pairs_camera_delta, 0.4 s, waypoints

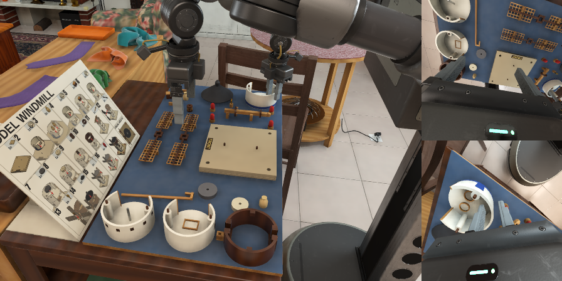R 229 -170 1197, -1 79 61, 61 49 -62, 30. L -60 -84 773, -1 79 61, 17 -60 78, 110. Base. Camera 661, 1 -79 -61

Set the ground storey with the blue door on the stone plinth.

R: position x=+0 y=+10 z=+9 | L: position x=+0 y=+0 z=+0 | base forward=+0 left=+0 turn_left=+0.0
